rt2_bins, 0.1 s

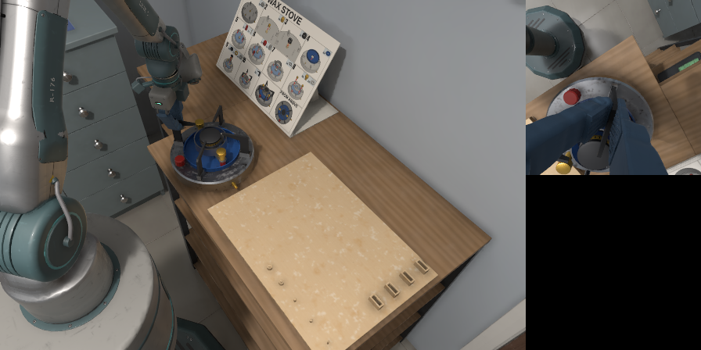R 444 265 123, 0 1 -100, 84 54 1, 4. Camera 70 -460 893, 43 45 -78, 72 -69 -1

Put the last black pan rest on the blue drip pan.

0 128 128 126 128 128 128 254
